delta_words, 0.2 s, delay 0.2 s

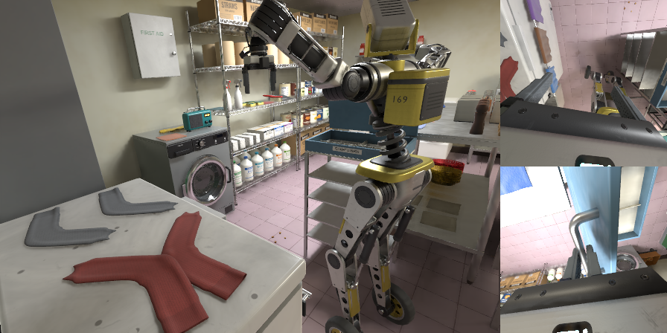R 706 78 1529, -16 97 17, -68 1 -73, 12. L 37 54 1022, 0 100 0, 85 0 52, 110. Base. Camera 1266, -2 34 94, 100 6 0

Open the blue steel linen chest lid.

R right 33 up 1 away 34 tipaway 1 close 11 L right 1 tipaway 0 B500500500
